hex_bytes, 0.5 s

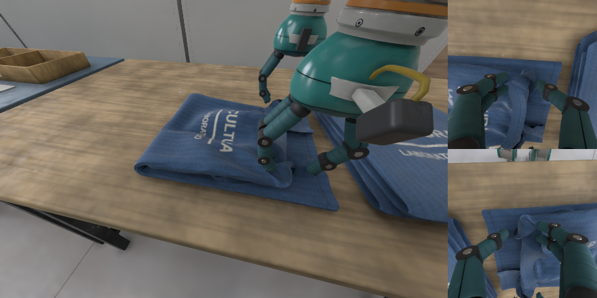R 100 165 139, -8 100 2, -98 -8 20, 45, tips 0 -31 145, 12 30 146, -12 30 146. L 137 164 344, -3 100 1, 98 3 -20, 45, tips 0 32 145, 12 -31 147, -12 -31 146. Base. Head 22 45. Camera 226, 0 71 71, 100 0 0

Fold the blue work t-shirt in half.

7FB80E7EB8327FB7FEA4D8008008008008008008008008007F67F37FC7CC8097FEA3A800800800800800800800800800800800800800800
